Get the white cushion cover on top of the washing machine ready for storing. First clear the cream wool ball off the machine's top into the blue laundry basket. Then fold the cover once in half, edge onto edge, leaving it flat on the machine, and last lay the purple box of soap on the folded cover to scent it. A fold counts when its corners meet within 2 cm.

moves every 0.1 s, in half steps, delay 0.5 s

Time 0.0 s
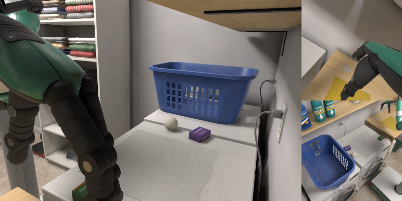C517 R476536297500600500588500452119t521486652i530630654m506630655

hold
R503502514500498500500t500506501i500494501m500494500
R510506536500496500500t500511501i500489501m500488500
R519512563500492500500t500511501i500488501m500488500
R524516584500490500500t500508500i500490500m500489500
R526516594500490500500t500508501i500496500m500498500
R529518599502488501500t500502500i500499500m500498500
R528520601502486501500t500505500i500499500m500498500
R528518601502488501500t500513501i500492501m500494500
R528518601502488501500t500501500i500499500m500498500
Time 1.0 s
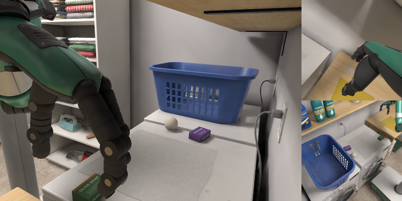C517 R479538310500600499590499457098t521498653i530616655m506617654

R530518601502486501500t500505500i500497500m500497500
R529518603502488501500t500493499i500503499m500501500
R528520601502488501500
R528520601502486501500
R528518601503488499500
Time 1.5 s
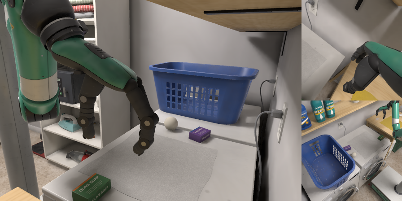C517 R487543338500600499595499467081t522509654i530610656m506612655

R528518601503488499500
R529518599502488501500
R530518599502488501500
R528518601503488499500
R526518600503486499500
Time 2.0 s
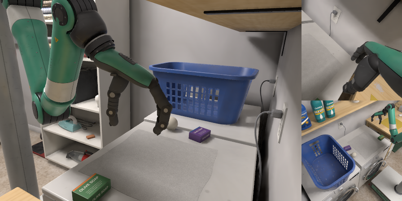C517 R495549366500600499598499479090t521503653i530613655m506613654

R528518601502486501500
R528518601502488501500
R529520599503488499500
R529518599501488498500
R528518601500488500500
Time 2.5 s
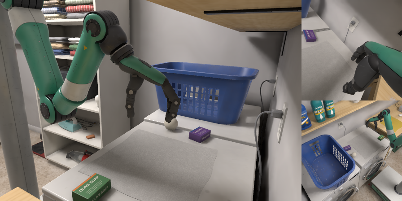C517 R503554394500600499600500490090t521503653i530613655m506613654

R528518601501488498500
R529518599503488499500
R528518601503486499500
R528520601503486499500
R527522598503486499500
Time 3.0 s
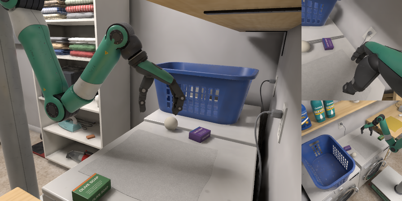C517 R511559422500600499600500502090t521503653i530613655m506613654

R526524594501484498500
R526530589501486498500
R525538585
R522544577
R520550572
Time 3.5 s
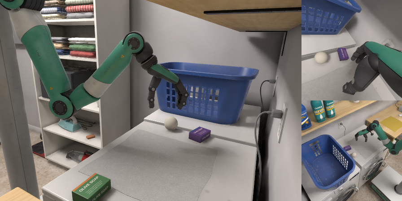C517 R519565450500600500599500515090t521503653i530613655m506613654

R516546558
R511536538
R505524519
R502510507
hold
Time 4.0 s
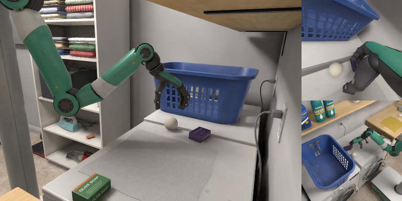C517 R525576473500600499598500521090t521503653i530613655m506613654

hold
hold
hold
R504522506
R506546511
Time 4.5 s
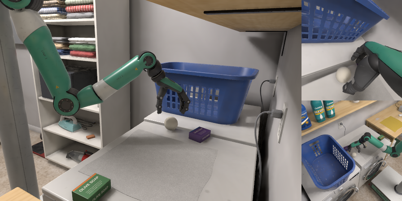C517 R527581479500600500598500521090t521503653i530613655m506613654

R505556510
R502556505
R501552503
R500540500
R500522500
hold
